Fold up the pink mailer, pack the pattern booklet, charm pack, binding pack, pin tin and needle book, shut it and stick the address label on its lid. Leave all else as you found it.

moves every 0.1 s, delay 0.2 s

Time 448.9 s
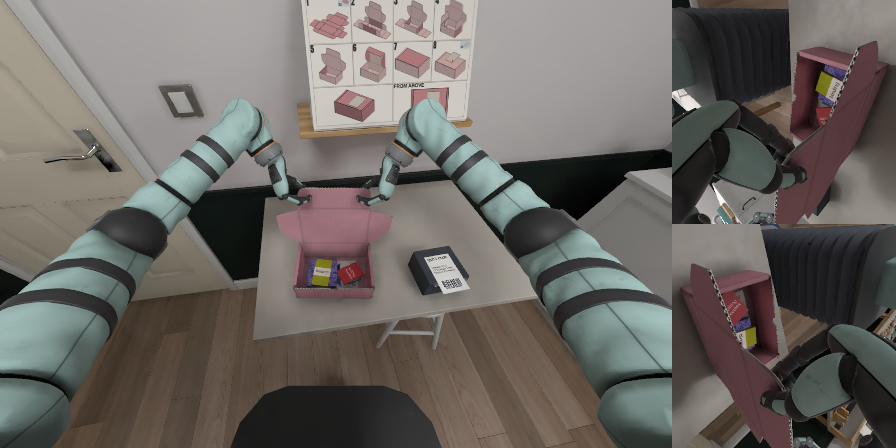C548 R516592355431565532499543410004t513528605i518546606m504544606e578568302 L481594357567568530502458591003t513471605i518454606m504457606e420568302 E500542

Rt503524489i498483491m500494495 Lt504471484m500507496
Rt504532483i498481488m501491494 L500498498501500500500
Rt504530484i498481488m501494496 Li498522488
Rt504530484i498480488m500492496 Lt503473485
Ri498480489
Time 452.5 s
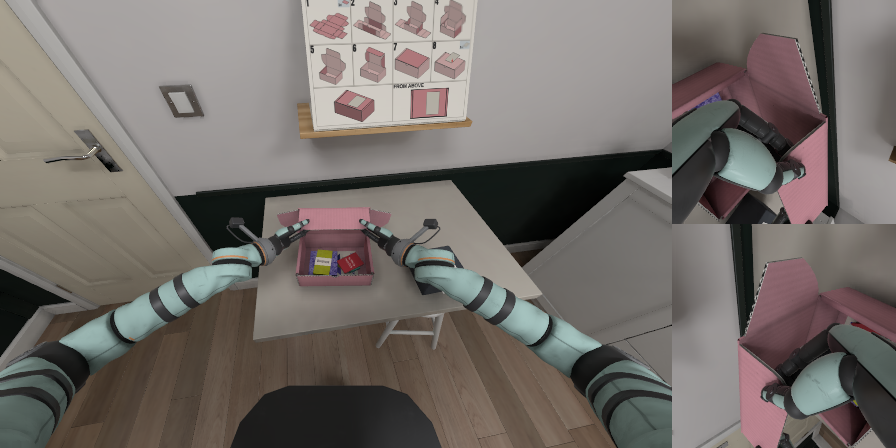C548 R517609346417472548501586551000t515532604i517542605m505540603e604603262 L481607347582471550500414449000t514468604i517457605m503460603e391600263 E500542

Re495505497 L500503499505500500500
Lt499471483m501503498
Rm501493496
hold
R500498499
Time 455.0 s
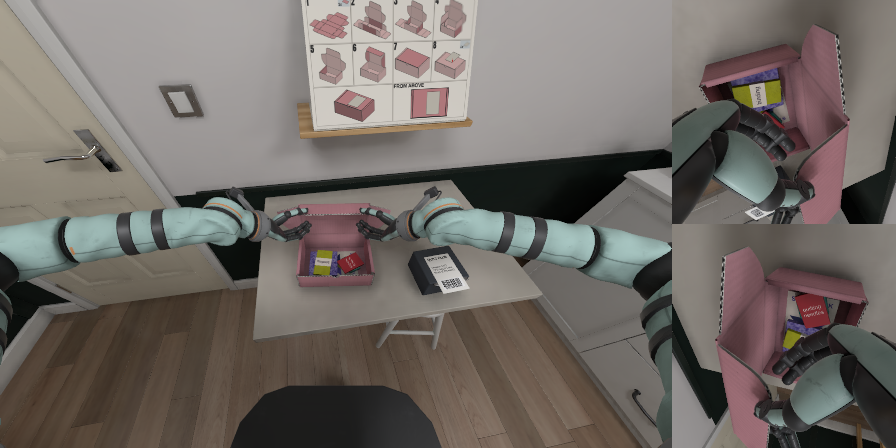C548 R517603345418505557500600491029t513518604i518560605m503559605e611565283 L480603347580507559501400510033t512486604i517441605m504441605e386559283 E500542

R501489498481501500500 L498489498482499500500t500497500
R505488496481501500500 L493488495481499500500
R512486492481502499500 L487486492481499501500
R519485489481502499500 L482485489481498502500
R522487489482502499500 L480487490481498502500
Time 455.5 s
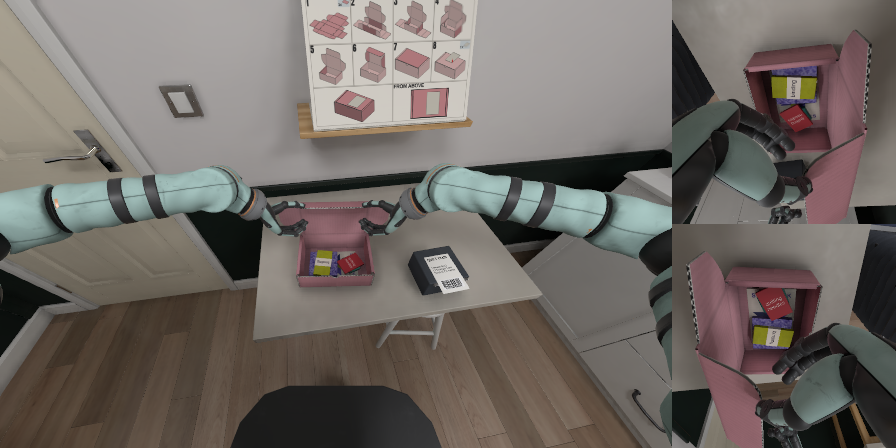C548 R519598344421526555499590455028t513519604i518560605m503559605e609555287 L478599346578528556501410544029t512481604i517440605m504440605e388550287 E500542

R522490492482502498500 L480490493481498502500e499500499
R524497498481503496500 L477497501482497503500e501509502
R525504505482503495500 L474505507482496505500e505513505
R525507508482504495500e492503507 L474507509482496506500e508513508
R524507508482505496500e491507508 L475507508483496505500e510513510
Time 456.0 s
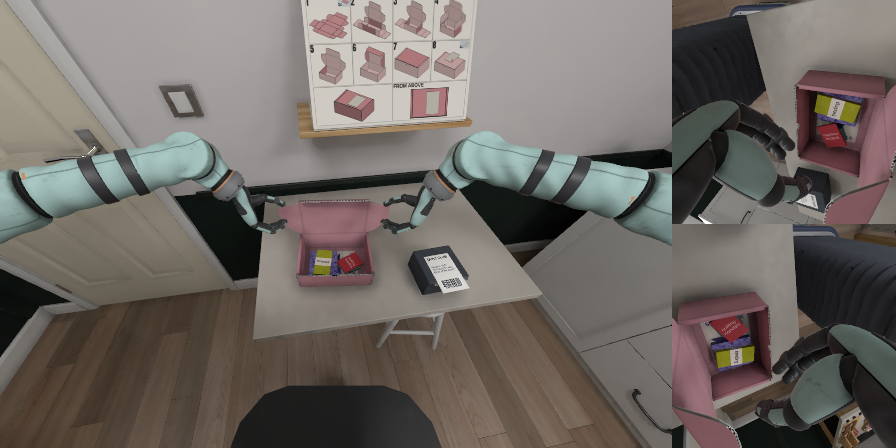C548 R531594341425548546499569427028t513519604i518560605m503560605e611547286 L466595344574550545502431573028t513481604i517440605m504440605e386547285 E500542

R522509507484506498500e492511507 L479509507484494502500e509515508
R519508507486508501500e494515505 L483509507486491500500e508516506
R514509507489511504500e497521502 L487510506488489496500e505520502
R510511507491513507500e499526499 L490510506490487493500e502525499
R509511507491514508500e500527497 L491510506491486492500e502527497
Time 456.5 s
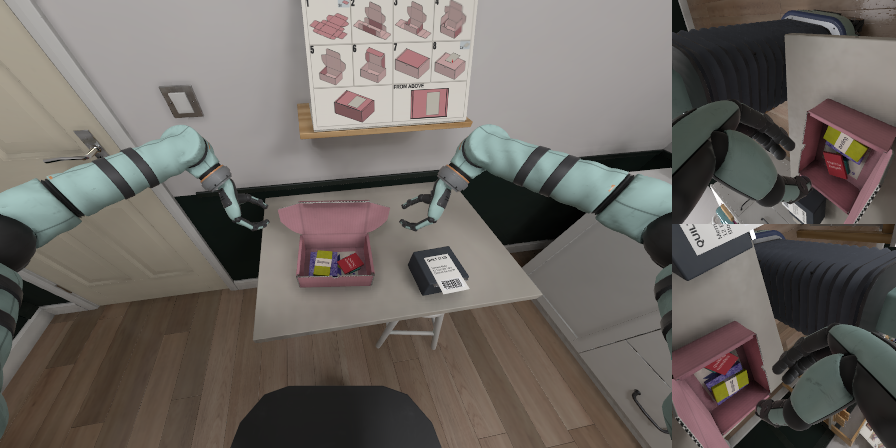C548 R543599345431562537491543410028t513519604i518560605m503559605e608552288 L454601348567565536494457590028t513481604i517440605m504440605e390554288 E500542

R508510506491514509500e499528496 L491511507491486491500e503528496
R508509506492514509500e498528494 L492511507491486491500e504527496
R508510506492514509500e497527494 L493510507491486492500e505526496
R509510506491514509500e496526495 L492510506491486492500e506525495
R508509507491514509500e494526495 L491510505491486491500e506525494
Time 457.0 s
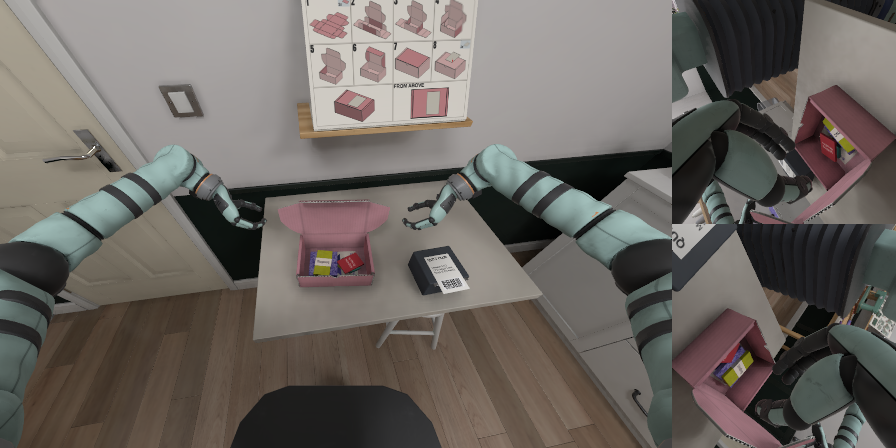C548 R548605350432558545461523411028t513519604i518560605m503560605e609566285 L449607352567561542464477591028t513481604i517440605m504440605e391568286 E500542

R507509506492514509500e493525494 L491509506492486491500e507524494
R507509505492513508500e493523494 L492508506492487492500e508521495
R504505503495508505500e495514497 L496504502495492495500e506513498
Re497505500
R500498499 L500499499
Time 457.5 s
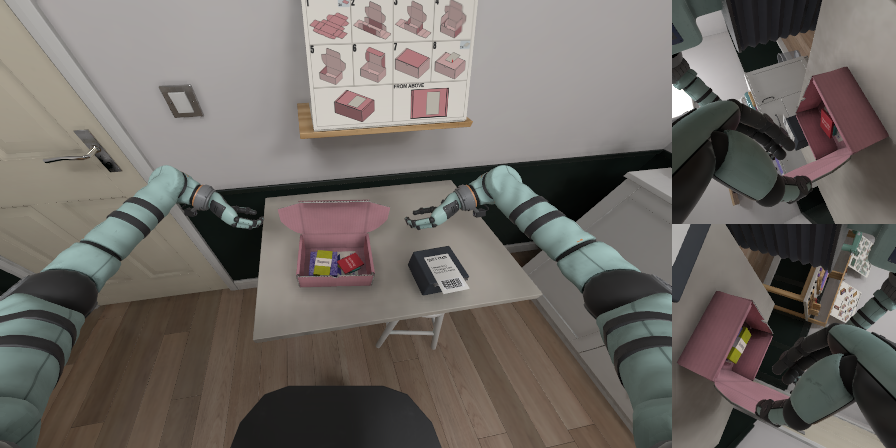C548 R552611354435555552438501421028t513519604i518560605m503559605e607580282 L444613356565558548441499581028t513481604i517440605m504440605e394581283 E500542

hold
R498499501t500497500i500503500m500503500 L503499501t500504500i500497500m500497500
R489503515501498500500t500493500i500507500m500507500e475505518 L513503509500498501500t500507500i500493500m500493500e516506509
R480507527501497500500e455506531 L524507516500496501500e525510513
R474505520500499500500e464505522 L527506512500496500500
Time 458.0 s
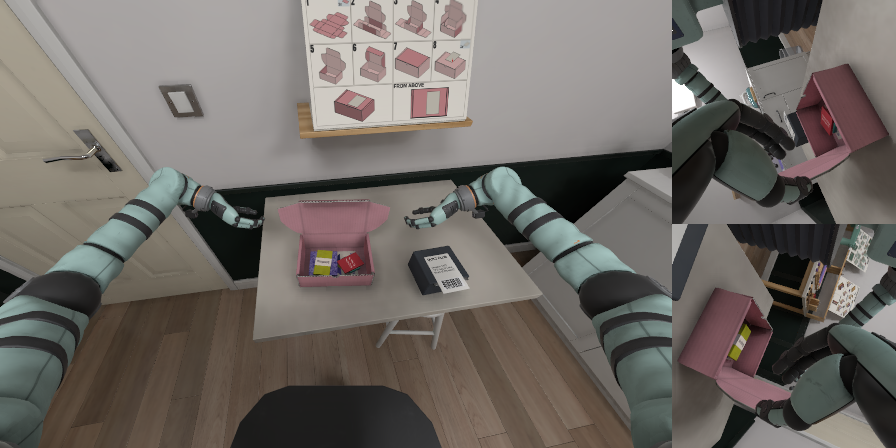C548 R551611356435555552438501422030t513518604i518561605m503561605e606581282 L445613358565558549440500580031t512483604i517439605m504439605e394582283 E500542

R472501506500502499500 L525502504500497500500
R473497498500503499500 L524498498501498500500
R475496495 L523497496501498500500
R485498497501501500500 L514498497
R495499499 L505499499
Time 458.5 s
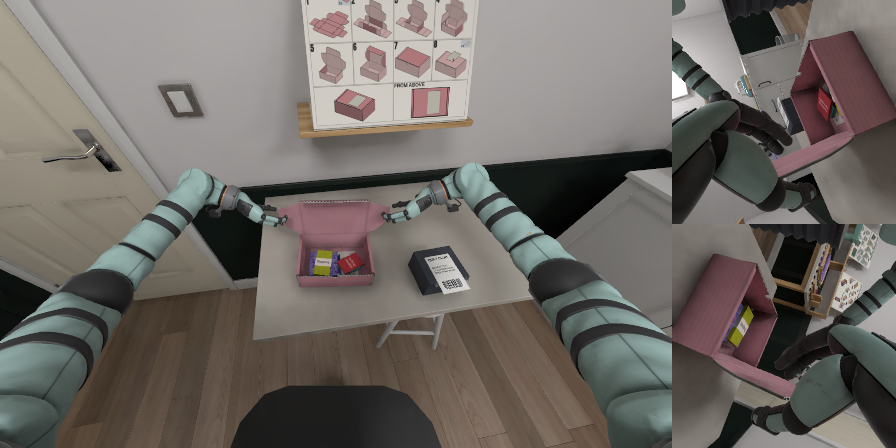C548 R537613362435555552438500422041t513512604i518566605m503566605e592584289 L459616362562558553435499576042t512488604i517433605m504433605e402587286 E500542

hold
hold
Rt500504500i499497500m500497500 Lt500497500i500503500m500503500
Rt500506500i499495500m500495500 Lt500495500i500505500m500505500
Ri500495500m500495500 Lt500495500
